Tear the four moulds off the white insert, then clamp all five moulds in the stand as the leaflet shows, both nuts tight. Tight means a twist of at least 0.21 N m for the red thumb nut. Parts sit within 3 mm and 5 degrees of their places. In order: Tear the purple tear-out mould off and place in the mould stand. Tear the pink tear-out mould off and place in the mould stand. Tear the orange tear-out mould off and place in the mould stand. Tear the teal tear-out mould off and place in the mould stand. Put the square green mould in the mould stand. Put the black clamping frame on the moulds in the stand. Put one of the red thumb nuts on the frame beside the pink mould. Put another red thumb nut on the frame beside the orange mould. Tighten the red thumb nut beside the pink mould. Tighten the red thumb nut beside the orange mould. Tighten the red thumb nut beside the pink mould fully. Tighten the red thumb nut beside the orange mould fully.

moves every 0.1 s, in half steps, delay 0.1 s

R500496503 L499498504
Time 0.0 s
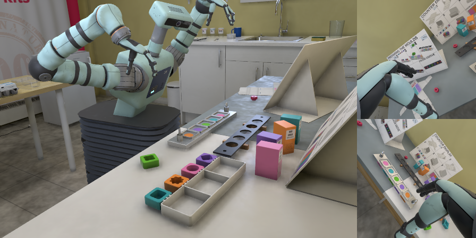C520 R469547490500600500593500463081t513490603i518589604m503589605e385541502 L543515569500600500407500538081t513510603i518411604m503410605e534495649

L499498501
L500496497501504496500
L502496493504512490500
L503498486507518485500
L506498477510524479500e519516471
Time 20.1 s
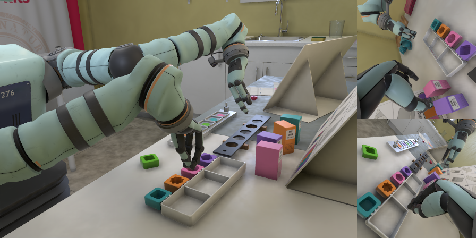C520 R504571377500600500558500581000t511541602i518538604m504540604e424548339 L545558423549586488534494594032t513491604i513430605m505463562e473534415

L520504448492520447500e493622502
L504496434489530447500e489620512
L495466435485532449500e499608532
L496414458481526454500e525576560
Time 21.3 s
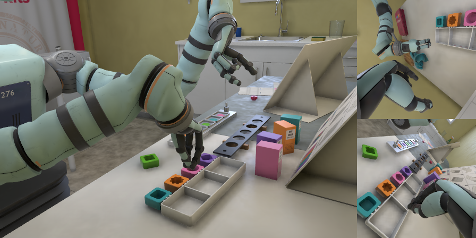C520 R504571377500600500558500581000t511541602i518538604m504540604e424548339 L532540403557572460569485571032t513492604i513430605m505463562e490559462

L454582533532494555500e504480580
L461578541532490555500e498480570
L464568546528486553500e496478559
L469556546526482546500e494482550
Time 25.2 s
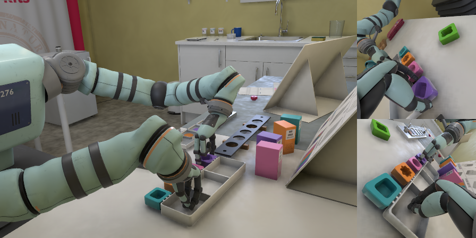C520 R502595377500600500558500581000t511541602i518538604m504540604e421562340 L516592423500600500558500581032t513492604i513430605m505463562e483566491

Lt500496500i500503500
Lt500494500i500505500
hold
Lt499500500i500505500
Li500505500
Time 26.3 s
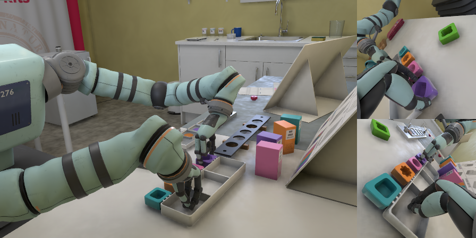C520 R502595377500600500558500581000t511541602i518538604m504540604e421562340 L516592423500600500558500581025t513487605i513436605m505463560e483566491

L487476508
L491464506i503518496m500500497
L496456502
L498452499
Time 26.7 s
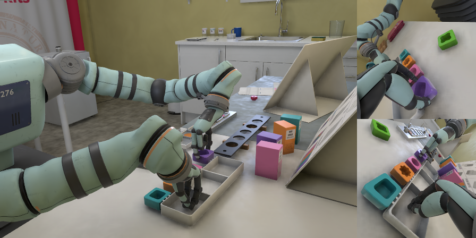C520 R502595377500600500558500581000t511541602i518538604m504540604e421562340 L514586425500600500558500582025t513487605i512436605m505463556e484562494

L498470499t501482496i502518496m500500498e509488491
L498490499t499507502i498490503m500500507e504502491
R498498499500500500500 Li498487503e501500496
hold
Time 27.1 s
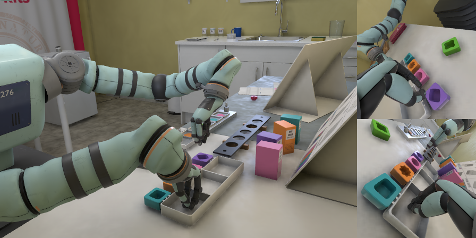C520 R502595377500600500558500581000t511541602i518538604m504540604e421562340 L514581425500600500558500581006t513474603i513447604m505464558e485561494

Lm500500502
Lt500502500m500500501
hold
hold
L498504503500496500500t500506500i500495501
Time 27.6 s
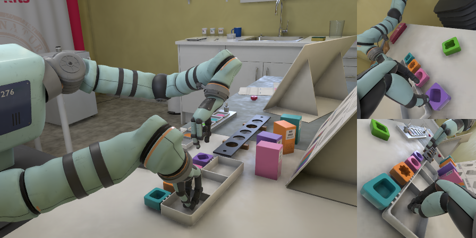C520 R503595377500600500558500581000t511541602i518538604m504540604e421562340 L514581424500600500558500581018t512482605i513439605m505464562e484560494

L499510509500490500500t500511500i500489501
L500524510501490498500i500490500
L500540507501494498500
L498542503500498500500
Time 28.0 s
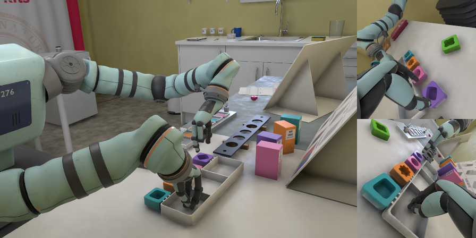C520 R503595377500600500558500581000t511541602i518538604m504540604e421562340 L514586426500600500553500585032t512491605i512430606m505464563e482564496

L497536500
L498522499
hold
hold
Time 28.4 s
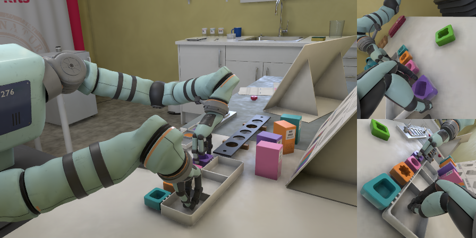C520 R503595377500600500558500581000t511541602i518538604m504540604e421562340 L514593426500600500553500585034t512492605i512428605m505464563e481567496

Lt500498500i500502500
Lt500494500i500507500
Li500511500
Li500505500
Lt501500500i500501500
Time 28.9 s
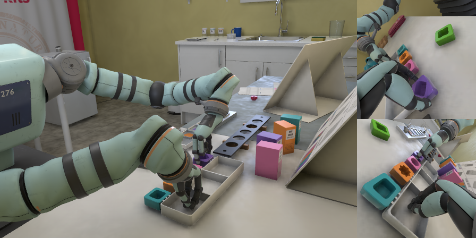C520 R503595377500600500558500581000t511541602i518538604m504540604e421562340 L514593426500600500553500585027t512489605i512435605m505464563e481567496

Lt501493499i501505499m500500499
Lt501487498i502512498m500500497
Lt501483497i502516497
L497496500m500500497
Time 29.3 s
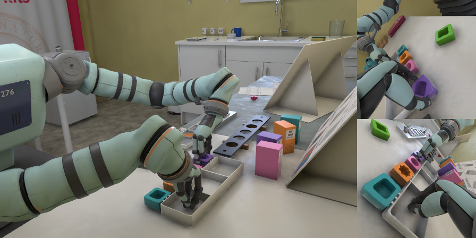C520 R503595377500600500558500581000t511541602i518538604m504540604e421562340 L514593426500600500553500585025t513487604i513435605m505464560e481567496

L497484500t500483497i501517497m500500497
L497468500t501484497
L496454499m500500497
L496444499
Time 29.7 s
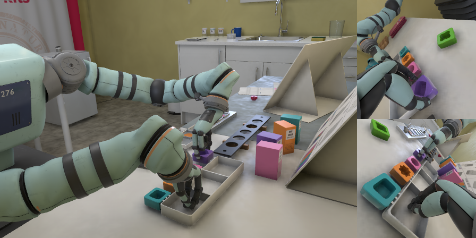C520 R503595377500600500558500581000t511541602i518538604m504540604e421562340 L514587426500600500553500585025t513487604i512436605m505464557e482564497

L497456500
Lm500500498
L498494499
hold
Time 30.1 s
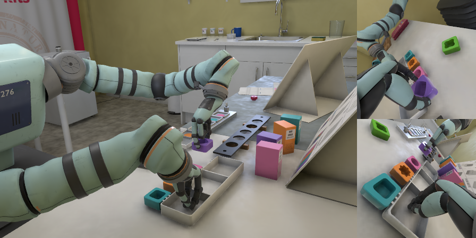C520 R503595377500600500558500581000t511541602i518538604m504540604e421562340 L514582427500600500553500585025t513487604i512436605m505463555e483560497

L497496500500498500500m500499498
L497490518500486500500
L497482542500468500500e479498546
L496480564500452500500e462494569
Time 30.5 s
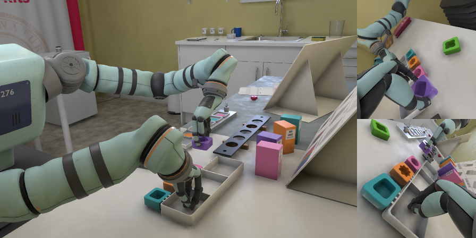C520 R503595377500600500558500581000t511541602i518538604m504540604e421562340 L514580431500600500542500591025t513487604i512436605m505463553e481560503

L495480575500442500500e450486582
L495484571500438500500e445482579
L497492562502436501500e447484566
L496494559500436503500e446488557
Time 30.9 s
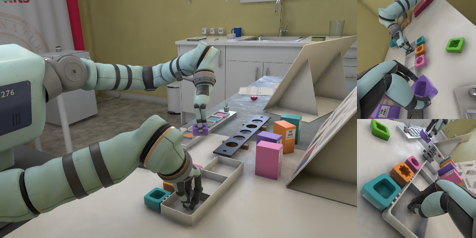C520 R503595377500600500558500581000t511541602i518538604m504540604e421562340 L514578446500600500496500600025t513487604i512436605m505462553e469556521

L496496564500436500500e442494552
L497498562500438500500e445498544
L495498558502438501500e451500536
L496498564502438501500
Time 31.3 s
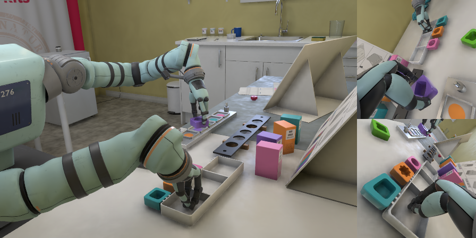C520 R503595377500600500558500581000t511541602i518538604m504540604e421562340 L514577460500600499449500586025t513487604i512436605m505462553e456556532

L496498574502440501500
L495498568503450500500
L495498548503462500500
L497498525502478501500
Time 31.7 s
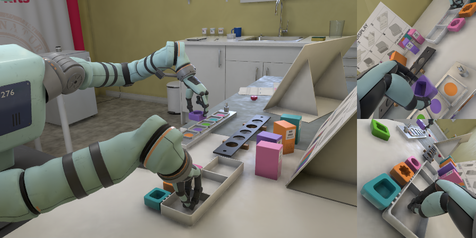C520 R502595377500600500558500581000t511541602i518538604m504540604e421562340 L514577474500600499420500560025t513487604i512436605m505462553e446556538

L497502508502492501500
hold
hold
hold
L497516510
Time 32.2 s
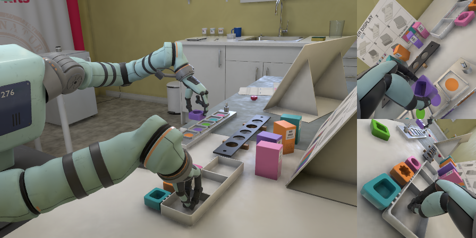C520 R503595377500600500558500581000t511541602i518538604m504540604e421562340 L514578475499600500418500557025t513487604i512436605m505462553e445556538

L497536518502502501500t500484497
L498540513
L496536505e492532494
L496526499
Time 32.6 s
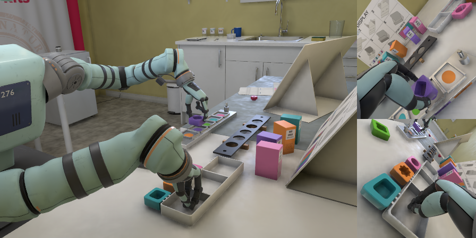C520 R503595377500600500558500581000t511541602i518538604m504540604e421562340 L514586478499600500418499558025t512487604i512436605m505462553e442563538

L497514498
hold
L497500500
hold
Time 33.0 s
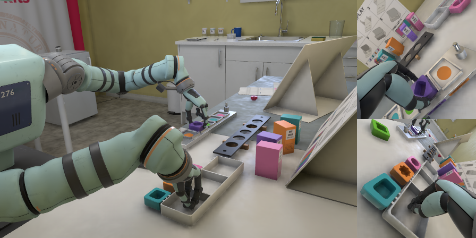C520 R503595377500600500558500581000t511541602i518538604m504540604e421562340 L514589478499600501418499558025t512486604i512435605m505462553e441564537

hold
L497496500t501488499i502513498
Lt500496500i500505500
Lt500501500i500499500
L497496500t500501500i500499500
Lt500502500i500498500
Lt500502500i500498500
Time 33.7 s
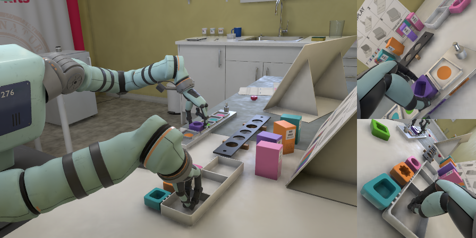C520 R503595377500600500558500581000t511541602i518538604m504540604e421562340 L514589478499600501418499558028t512488604i512433605m505462553e441564537

L498496499t500504500i500496500m500500501
Lm500501505
L498486499m500500505
L498454496t501501500i501500500m500500505
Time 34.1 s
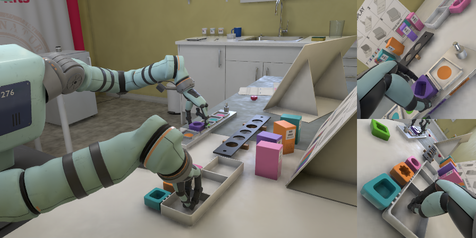C520 R503595377500600500558500581000t511541602i518538604m504540604e421562340 L514589478499600501418499558032t512491605i512429605m505463556e442564537

L497430480500508500500m500500505
L494434444500532500500
L492450413500554500500m500500503
L491470404498560499500e566470467
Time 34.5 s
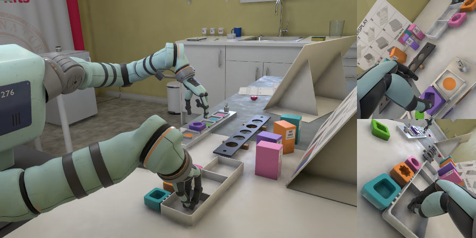C520 R502595377500600500558500581000t511541602i518538604m504540604e421562340 L513576470499600501429499570033t513492605i513429605m505463561e451553535

L489482406497562500500m500500501e565478461
L490490409497564500500e567478455
L489494410497566500500e568488448
L490496409497568500500e573506434
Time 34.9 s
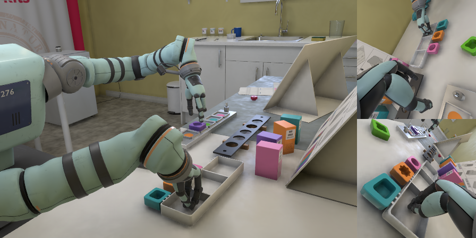C520 R503595377500600500558500581000t511541602i518538604m504540604e421562340 L511574449499600501470498595033t513492605i513430605m505463562e465548526

L490498409497568500500e576524419
L488500412497568500500e571536409
L489502413497566498500e565538401
L489512403497558498500
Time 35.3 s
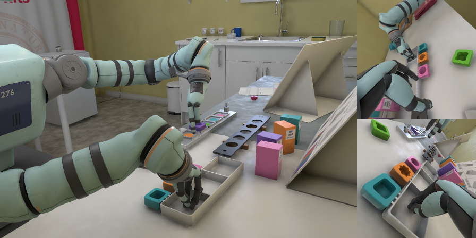C520 R503595377500600500558500581000t511541602i518538604m504540604e421562340 L509574430499600501521499598033t513492605i513430605m505463562e480554506

L489520400498550499500
L490520421500542500500
L492518447500532500500
L495508476498516499500
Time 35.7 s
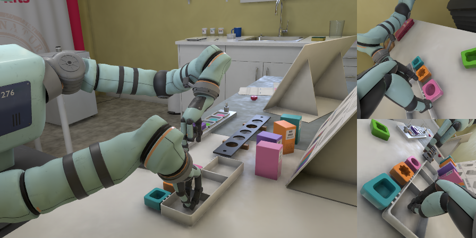C520 R503595377500600500558500581000t511541602i518538604m504540604e421562340 L507579411499600501555500583033t513492605i513430605m505463562e488558486

L496500495
hold
hold
L496514502500496500500
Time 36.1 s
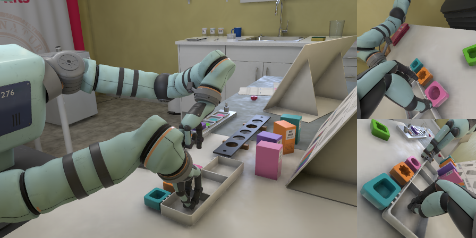C520 R503595377500600500558500581000t511541602i518538604m504540604e421562340 L506580409499600500559500581033t513492605i513430605m505463562e488559486

L493532503500494500500
L493538503
L494538501500498500500
L496532499
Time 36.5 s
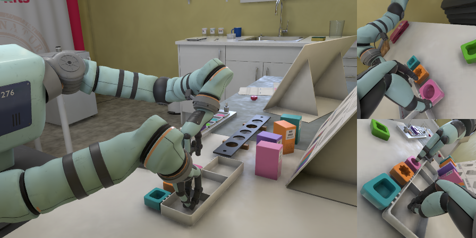C520 R503595377500600500558500581000t511541602i518538604m504540604e421562340 L506587410499600500556500583033t513492605i513430605m505463562e486564487

L497524500
L497512500
hold
hold
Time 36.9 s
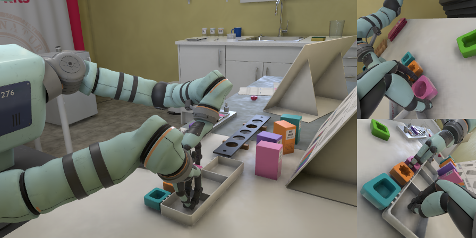C520 R503595377500600500558500581000t511541602i518538604m504540604e421562340 L505592410499600500556500583033t513492605i513430605m505463562e485566488

R496504499
R496506499
R496508499
hold
L498498499
hold
Lt500497500i500502500
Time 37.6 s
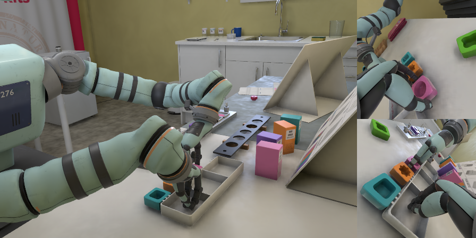C520 R503595377500600500558499581000t511541602i518538604m504540604e421562340 L505592410499600500556500583033t513492605i513430605m505463562e485566488

Lt500495500i500508500
Li500510500
Lt500496500i500505500
hold
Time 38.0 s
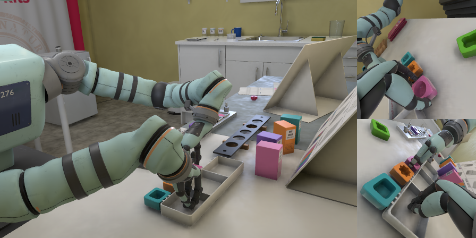C520 R503595377500600500558499581000t511541602i518538604m504540604e421562340 L505592410499600500556500583026t513487605i513435606m505463561e485566488

Lt501489499i501511498m500500498
Lt501481496i502519495m500500497
Lt501478495i502522494
L497496500t501477495i502523494m500500497
L492494504m500500497
L487488508500500497500
L487478508m500500497
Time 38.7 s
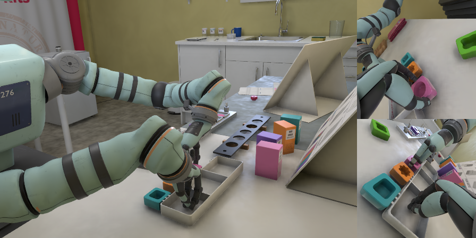C520 R502595377500600500558499581000t511541602i518538604m504540604e421562340 L504591411500600500556500583025t512487604i512436605m505463557e484566489

L491468506
L496456502
L498452499t503477495m500500498
L497468498e505490489
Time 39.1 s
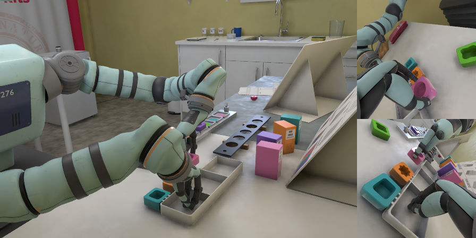C520 R502595377500600500558499581000t511541602i518538604m504540604e421562340 L503583412501600500556500583025t512487604i512436605m505463555e486561490

hold
Lt502477495m500499498
hold
hold
hold
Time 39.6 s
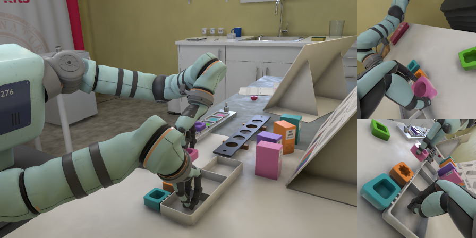C520 R502595377500600500558499581000t511541602i518538604m504540604e421562340 L503581412500600500556500583025t513487605i512436605m505462552e486561490

L510486534500486500500
L523474571500470500500
L529472593500466500500
L532474602502464501500
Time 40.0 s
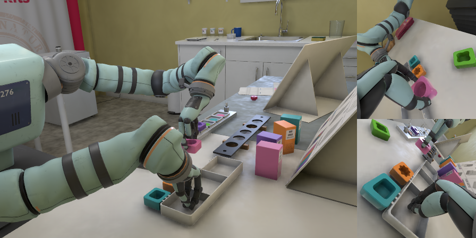C520 R502595377500600500558499581000t511541602i518537604m504540604e421562340 L508577425500600500540500592025t513487605i512436605m505462552e481556503

L531478604502456501500
L531482604500448500500e444472580
L533488608500446500500t500477495e440478572
L533494611502444501500e439480564
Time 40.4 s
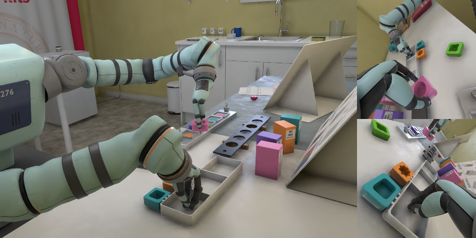C520 R502595377500600500558499581000t511541602i518537604m504540604e421562340 L516574448500600499504501600025t513487605i512436605m505462552e469549521

L533496611502446501500e442492552
L532498612502448501500e448506541
L534500614503446500500
L535500615503444500500
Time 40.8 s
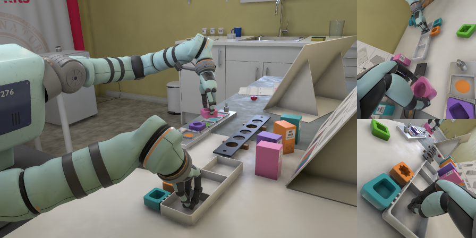C520 R502595377500600500558499581000t511541602i518538604m504540604e421562340 L524574473500600499463501593025t511487604i512436605m505462552e457550532

L534502609502448501500
L534506606502452501500
L532510605503454500500
L532514602503458500500
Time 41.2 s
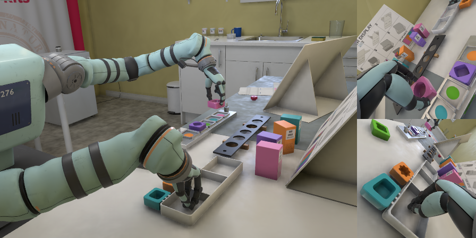C520 R502595377500600500558499581000t511541602i518538604m504540604e421562340 L532575497500600499431501572025t511487604i512436605m505462552e451551536

L525512585502466501500
L517508562502474501500
L509506531503484500500
L501504508
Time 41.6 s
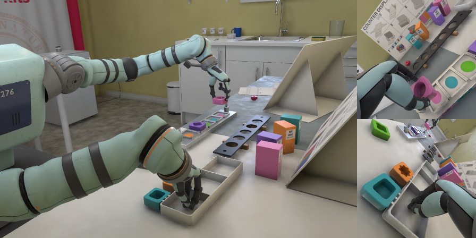C520 R502595377500600500558499581000t511541602i518537604m504540604e421562340 L537577511500600499418500558025t511487604i512436605m505462552e450552536

L497502500
hold
hold
Lt503477495
L498502499
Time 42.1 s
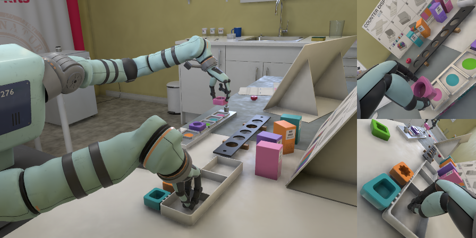C520 R502595377500600500558499581000t511541602i518537604m504540604e421562340 L537578511500600500418500557025t511487604i512436605m505462552e449552536

L499520494
L499538492499498502500
L499542494
L497536498
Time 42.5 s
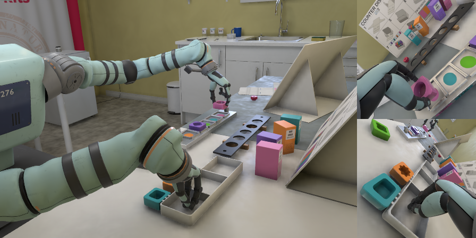C520 R502595377500600500558499581000t511541602i518537604m504540604e421562340 L537584510499600499418500557025t512487604i512436605m505462552e449556536

L497524500
L498514499
L498506499
hold
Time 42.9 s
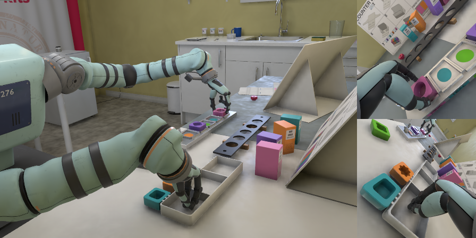C520 R502595377500600500558499581000t511541602i518538604m504540604e421562340 L537589510499600499418500557025t512487604i512436605m505462552e448558536

hold
Lt502483497i503517497
L498498499t501494499i501506499
Lt500501500i500499500
Lt500501500i499499500
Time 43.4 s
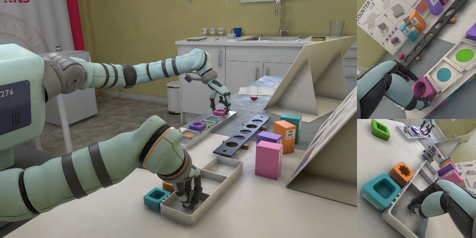C520 R502595377500600500558499581000t511541602i518538604m504540604e421562340 L537589510499600499417500557028t512489604i512435605m505462552e448558536

Lt500502500i500498500
Lt500502500i500498500
Lt500505500i500495500m500500502
L498488499t500504500m500501505
L497460498t501502500
L495436486500502500500i501499500m500500505
